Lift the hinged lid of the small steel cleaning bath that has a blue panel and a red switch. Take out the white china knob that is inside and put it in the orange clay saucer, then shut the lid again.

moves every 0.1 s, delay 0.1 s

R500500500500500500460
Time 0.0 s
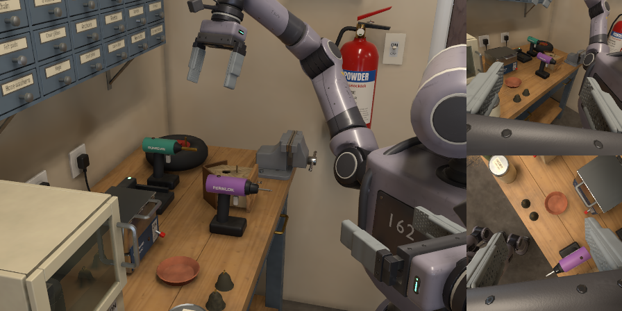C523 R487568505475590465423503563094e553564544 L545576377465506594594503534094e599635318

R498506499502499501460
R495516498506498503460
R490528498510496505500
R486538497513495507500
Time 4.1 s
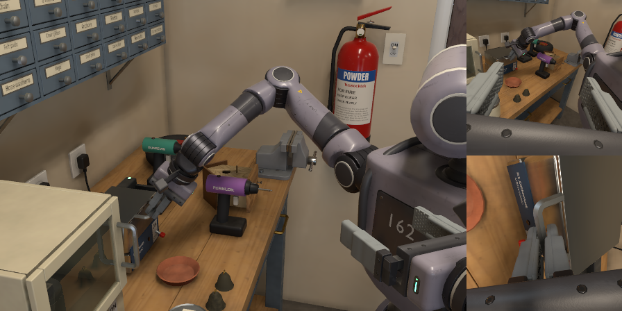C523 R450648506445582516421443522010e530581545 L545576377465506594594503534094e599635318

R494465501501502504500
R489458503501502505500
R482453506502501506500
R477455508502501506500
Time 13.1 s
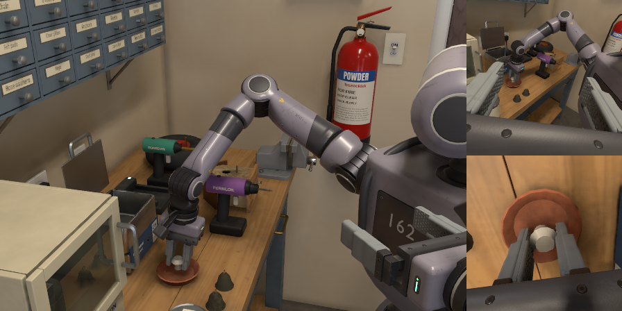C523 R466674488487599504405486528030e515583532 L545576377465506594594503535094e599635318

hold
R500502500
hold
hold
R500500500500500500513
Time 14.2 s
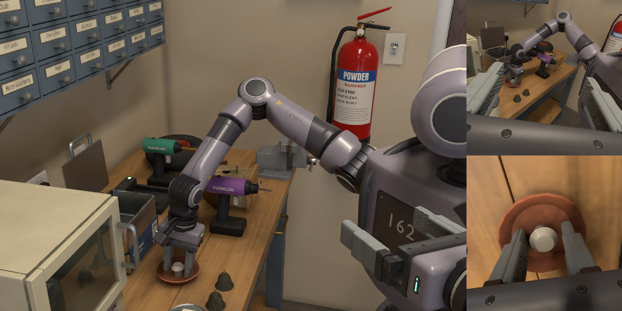C523 R466678488486599504405486528043e514584531 L545576377465506594594503534094e599635318

R502484499
R503470499
R504458500
R501450502501500502500
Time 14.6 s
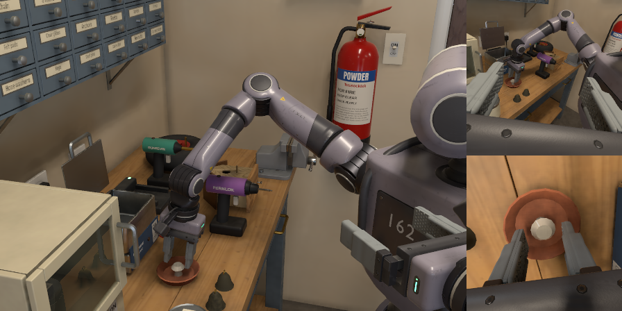C523 R467669488486599504405486528043e516582533 L545576377465506594594503534094e599635318

R495447505502500505500
R488447508503500508500
R482449512503500510500
R478452514503500511500
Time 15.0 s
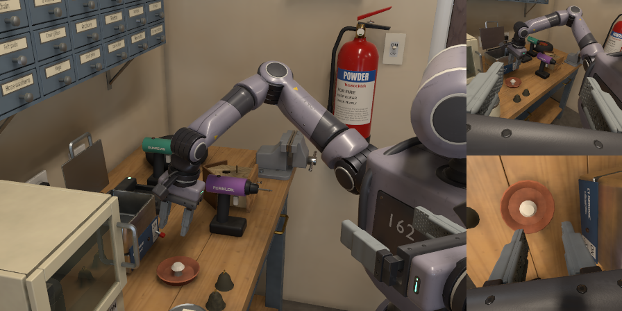C523 R464647490478597506407477527043e524576537 L545576377465506594594503534094e599635318

R474453516504500512500
R472453517505500514500
R471453518505500515500
R470453519505500515500
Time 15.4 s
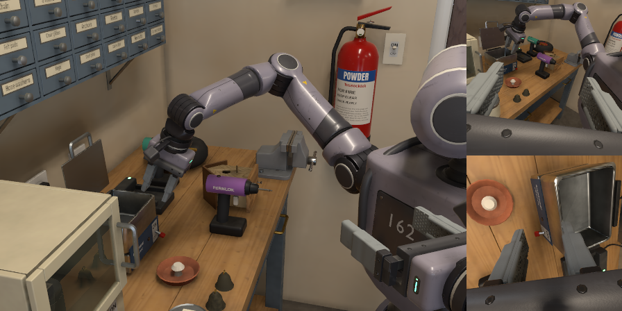C523 R453627497461591511413459526043e529571537 L545576377465506594594503534094e599635318

R469454519504500515500
R469455518504500515500
R468455519505500515500
R464459520505500514500
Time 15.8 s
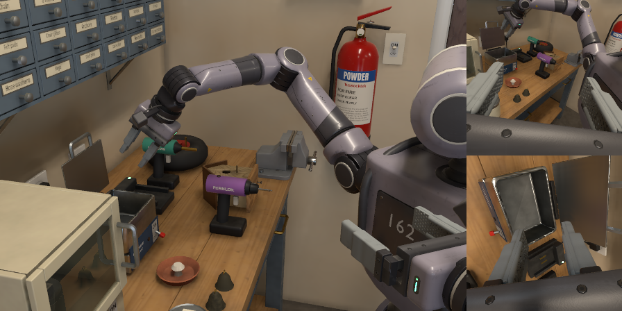C523 R440608505442580517423440523043e532568537 L545576377465506594594503534094e599635318

R459466521504500514500
R457480520503500512500
R457496518503500509500
R463507514502500506500
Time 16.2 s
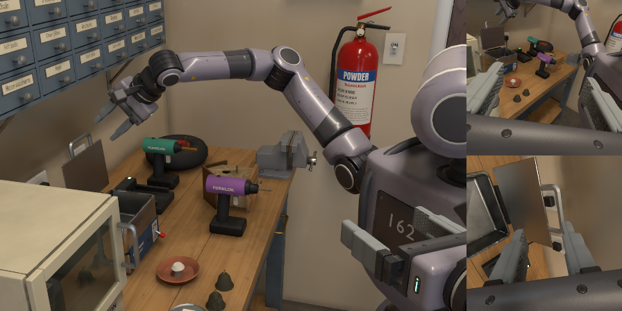C523 R426596512430569520434427519043e529566533 L545576377465506594594503535094e599635318

R474511509
R486509505500500502500
hold
R499502500
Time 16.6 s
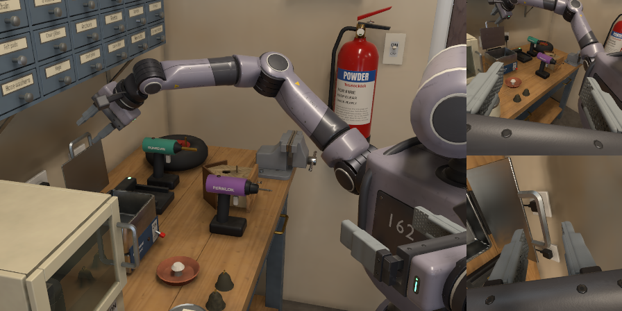C523 R414599517427564522438424518043e522569529 L545576377465506594594503535094e599635318

hold
hold
R491507502500500500484
R483514504
R481517505
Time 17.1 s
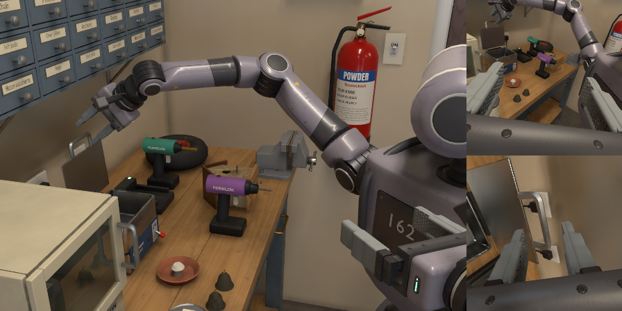C523 R414600517426564522439423518043e521569529 L545576377465506594594503535094e599635318

R484514503
R492507501500500500500
R497502500
hold
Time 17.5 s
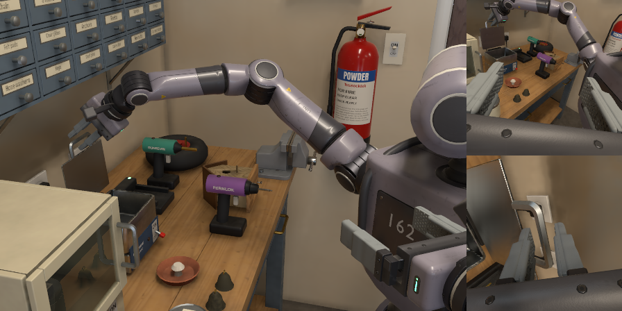C523 R407606518427564522438423518027e517572525 L545576377465506594594503535094e599635318

hold
hold
hold
R500500500500500500482
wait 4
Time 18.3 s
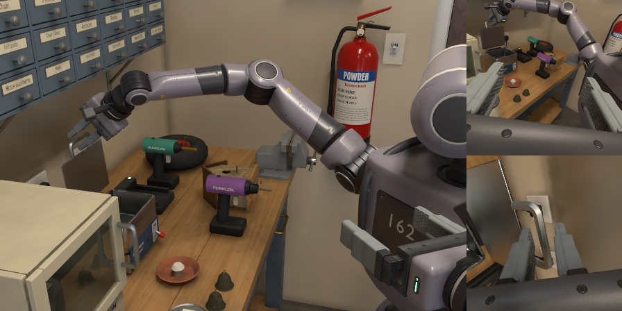C523 R406606518427564522438423518018e517572525 L545576377465506594594503534094e599635318

hold
R506500498500500499500
R516500496499500498497
R529502492499500497506
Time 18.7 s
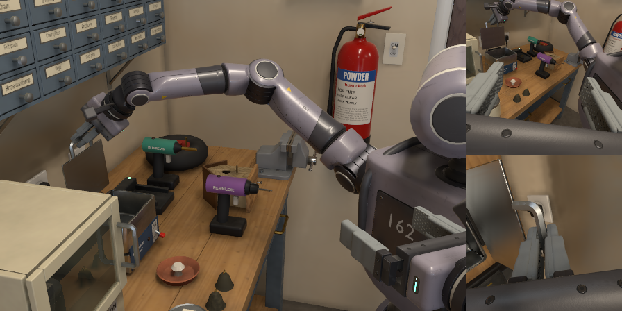C523 R408606518427564522438424519010e517572525 L545576377465506594594503534094e599635318

R540506489499500495500e522497522
R547513487499500494500
R548520487498500493500
R545528487498500492500
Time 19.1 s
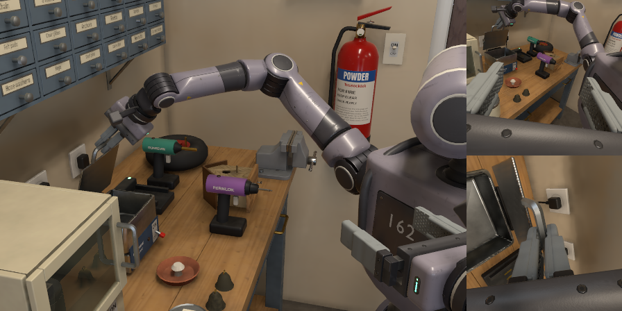C523 R422608514429568521435426519010e526570534 L545576377465506594594503534094e599636318

R542534488498500492500
R537539490498500493500
R533544491498500493500
R527547493497500493500
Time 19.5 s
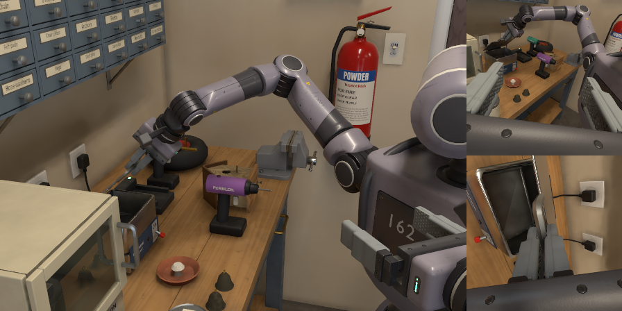C523 R439620509435574519429433521010e532573542 L545576377465506594594503534094e599636318

R521548495497500493500
R514543497498501495500
R509535498498501496500
R504524500498501497500
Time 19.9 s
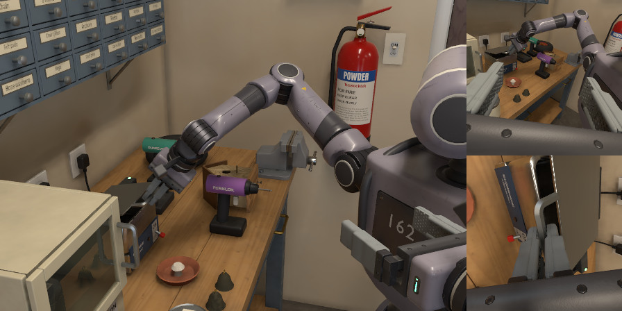C523 R449641506442580518423439522010e532579545 L545576377465506594594503534094e599636318

R502515500
R501509501
R501506501498501499500
R500504501
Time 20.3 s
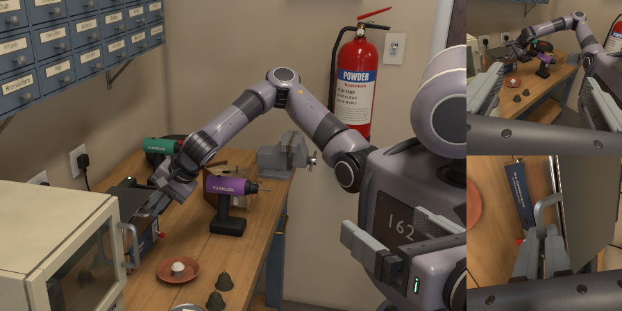C523 R450647506444581517422441522010e530581545 L545576377465506594594503535094e599635318

R500503501
R500502501499501499500
hold
hold
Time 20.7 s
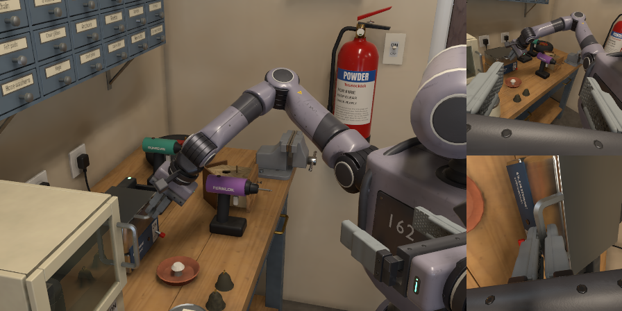C523 R450648506445582517422442522010e530582545 L545576377465506594594503535094e599635318

hold
R500500501499501500520
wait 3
R499499500499500500500
R499499500
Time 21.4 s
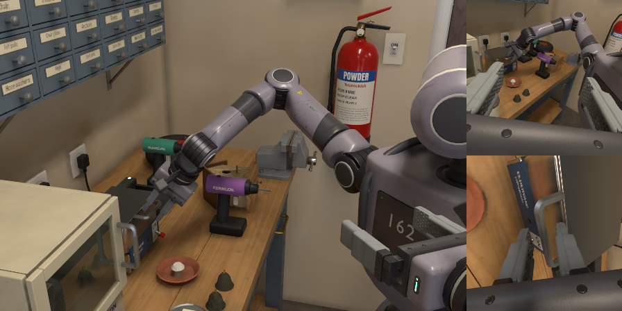C523 R450648506445582517422442523030e530582545 L545576377465506594594503534094e599636318

R502495500
R508488498
R514478496
R520470494
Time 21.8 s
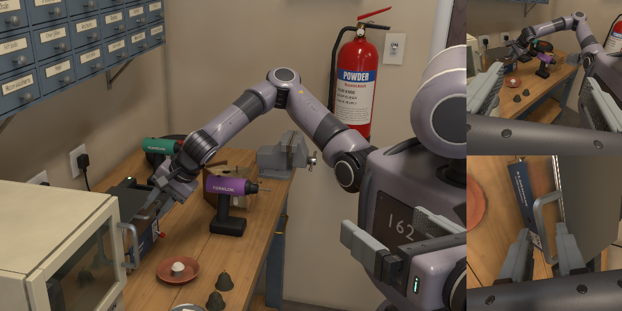C523 R451646506445582516421443523030e531581546 L545576377465506594594503534094e599636318

R523467493
R522468493
R518473495
R513481496
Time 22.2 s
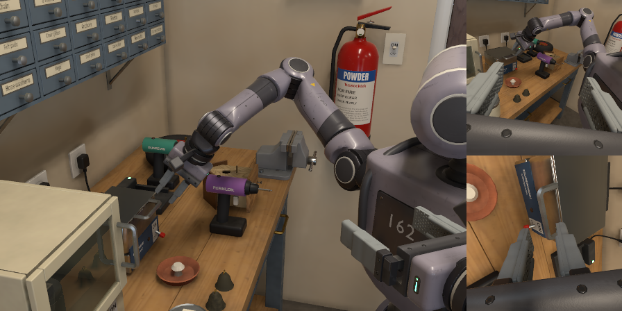C523 R460633503445582516422442523030e538575547 L545576377465506594594503534094e599636318

R507489498
R503495499
hold
hold
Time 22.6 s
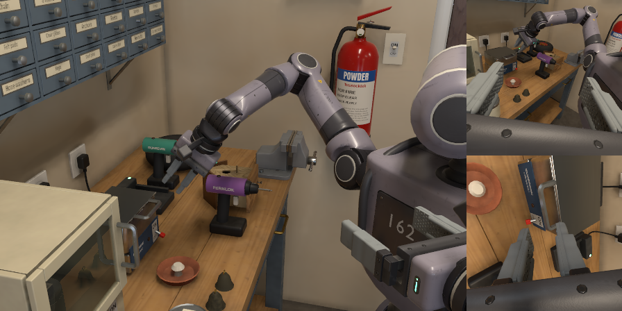C523 R464627502445582516422443523030e542573547 L545576377465506594594503534094e599636318

hold
hold
hold
hold
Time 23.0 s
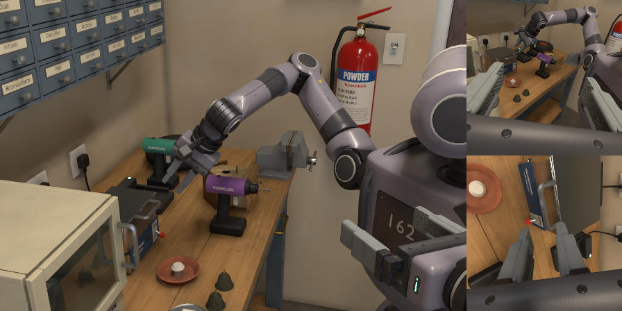C523 R464627502445582516421443523030e542573547 L545576377465506594594503534094e599636318

hold
hold
hold
hold
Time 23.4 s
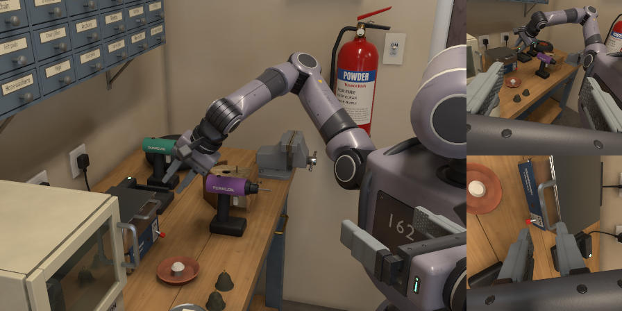C523 R464627502445582516422443523030e542573547 L545576377465506594594503534094e599635318

done
